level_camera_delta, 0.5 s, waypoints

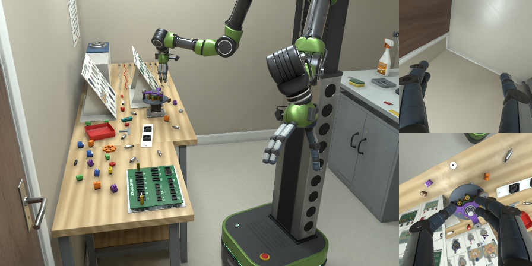R -185 650 2026, -1 100 -7, -14 -7 -99, 34, tips 0 -26 145, 12 25 147, -12 25 147. L 233 473 826, -15 88 -46, 87 33 35, 126, tips 0 75 145, 12 -74 147, -12 -74 147. Base. Camera 1654, 0 43 90, 100 -1 0

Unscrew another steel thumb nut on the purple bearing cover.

R407488483499570500499t500500500i500500500m500500500 L500500500 B500500500
